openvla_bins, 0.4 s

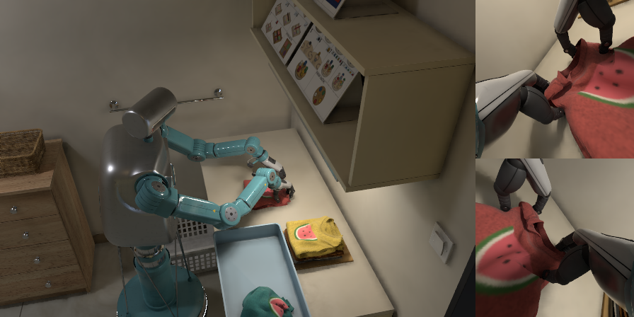R 208 185 2010, 4 80 60, 85 -34 40, 33, tips 15 23 124, 21 71 125, 4 71 125. L 180 110 2121, 5 80 59, -99 -5 15, 17, tips 16 -33 123, 21 -64 124, 5 -66 125. Base. Camera 1378, -3 -80 -60

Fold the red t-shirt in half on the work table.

128 128 128 128 128 128 36 129 144 125 128 121 126 128 124 127 128 128 128 128 128 128 72 127 133 129 128 125 129 128 126 129 128 128 128
